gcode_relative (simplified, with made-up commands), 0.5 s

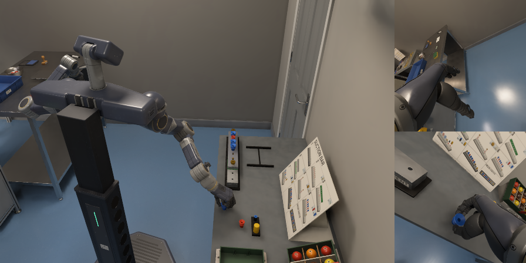R 101 -533 880, 0 0 -100, 25 -97 0, 25, tips 15 26 124, 24 66 126, 6 66 125, -10 41 66, -21 40 59. L 426 450 1184, 0 -1 -100, -82 -57 0, 96, tips 15 12 123, 21 -106 124, 4 -106 125, -13 -107 122, -28 -104 102. Base. Camera -927 -802 2023, 77 30 -56, 35 -94 -2

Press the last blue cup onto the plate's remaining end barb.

T1 G91 G1 X16.3 Y1.9 Z21.4 A0.0 B0.1 C1.0 S6.9
T1 M100 (thumb) 0.6 5.1 -0.7
T1 M100 (index) -0.5 -2.8 -0.6
T1 M100 (middle) 0.7 -3.0 -0.5
T1 M100 (ring) 0.0 0.0 -3.7
T1 M100 (little) 0.6 0.0 -3.6
